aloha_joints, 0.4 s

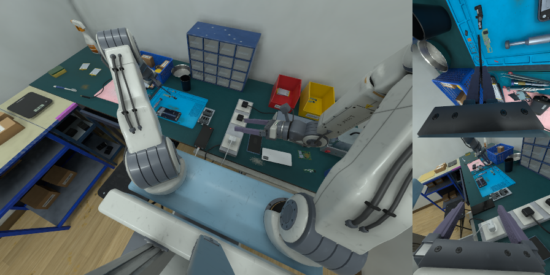R joints 5 36 141 92 64 27, 582 7 218, 13 89 -44, 88 -30 -36, 80. L joints 44 65 71 37 23 3, 784 589 77, 46 12 -88, -87 24 -43, 5. Torso joints 730. Camera 221 25 694, 45 18 -87, 38 -93 0
[0.762, 1.138, 1.235, 0.646, 0.395, 0.045, 0.06, 0.089, 0.630, 2.461, 1.598, 1.112, 0.467, 1.00, 0.730]

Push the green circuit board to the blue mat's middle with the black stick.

[0.774, 1.121, 1.282, 0.679, 0.375, 0.001, 0.00, 0.089, 0.630, 2.461, 1.598, 1.112, 0.467, 1.00, 0.730]
